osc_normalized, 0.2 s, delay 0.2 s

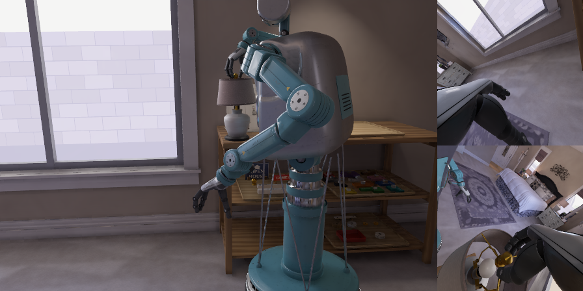R 455 -253 1065, 0 0 -100, 42 91 -1, 36, tips 15 21 124, 24 72 125, 7 72 125. L 191 375 631, 0 0 -100, -100 0 0, 96, tips 15 12 123, 21 -106 124, 4 -106 125. Base. Camera -397 1263 1097, 52 -82 -22, -85 -53 -2

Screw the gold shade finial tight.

[-0.002, 0.001, -0.002, 0.002, 0.000, 0.259, 0.46, 0.000, 0.006, 0.000, 0.000, 0.000, 0.000, 0.000, 0.000, 0.000, 0.000, 0.000, 0.000, 0.000, 0.000, 0.000, -1.00, 0.000, 0.000, 0.000, 0.000, 0.000, 0.000, 0.000, 0.000, 0.000, 0.000, 0.000, 0.000]
